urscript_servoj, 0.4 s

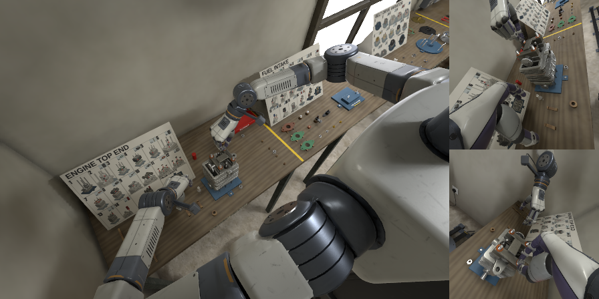R joints 69 18 -95 85 91 -45 -35, 479 73 228, 0 -1 -100, -7 100 -1, 0, tips 13 35 124, 17 57 125, 7 44 63, -10 42 56, -21 41 51. L joints 19 72 -55 109 72 -29 -19, 417 296 170, 0 0 -100, -67 74 0, 81, tips 15 2 124, 24 -95 125, 6 -95 125, -10 -40 66, -21 -39 59. Torso joints 938. Base. Camera 88 344 950, 44 -31 -84, -58 -82 0
servoj([1.2096, 0.3217, -1.6583, 1.4885, 1.5944, -0.7875, -0.6055]) # right
rq_move(254) # right
set_thumb([0.013, 0.035, 0.124]) # right
set_index([0.017, 0.057, 0.125]) # right
set_middle([0.007, 0.044, 0.063]) # right
set_ring([-0.010, 0.042, 0.056]) # right
set_little([-0.021, 0.041, 0.051]) # right
servoj([0.3402, 1.2592, -0.9665, 1.9065, 1.2649, -0.5080, -0.3388]) # left
rq_move(39) # left
set_thumb([0.015, 0.002, 0.124]) # left
set_index([0.024, -0.095, 0.125]) # left
set_middle([0.006, -0.095, 0.125]) # left
set_ring([-0.010, -0.040, 0.066]) # left
set_little([-0.021, -0.039, 0.059]) # left
set_torso([0.938])
set_base([0.000, 0.000, 0.0000])

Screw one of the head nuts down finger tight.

servoj([1.1315, 0.3740, -1.6363, 1.7125, 0.8442, -0.8207, 0.4821]) # right
set_thumb([0.019, 0.051, 0.118]) # right
set_index([0.019, 0.042, 0.119]) # right
set_middle([0.007, 0.045, 0.062]) # right
set_ring([-0.010, 0.044, 0.055]) # right
servoj([0.3383, 1.2575, -0.9674, 1.9057, 1.2593, -0.5062, -0.3361]) # left
rq_move(38) # left
set_thumb([0.015, 0.002, 0.125]) # left
set_ring([-0.010, -0.040, 0.065]) # left
set_little([-0.021, -0.039, 0.060]) # left
set_torso([0.940])
set_base([0.000, 0.000, 0.0003])
